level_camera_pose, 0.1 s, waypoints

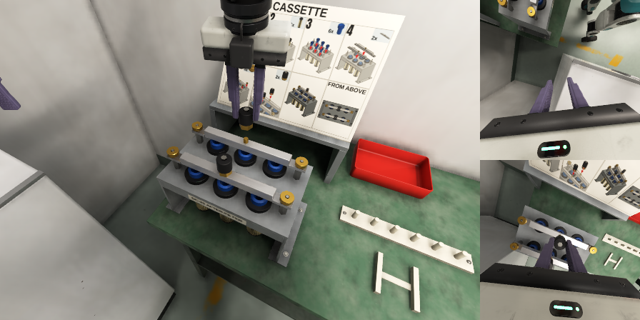R 13 276 369, 2 100 8, 98 -1 -20, 30. L -374 204 273, 0 100 0, 0 0 -100, 38. Base. Head 3 49. Camera 592, 0 76 65, 100 0 0
R503569342502600508598499480030 L407551318500600500500500400038 B500500500 E500500

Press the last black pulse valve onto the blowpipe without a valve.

R503576342502600508598499480021 L407551318500600500501500400038 E501500
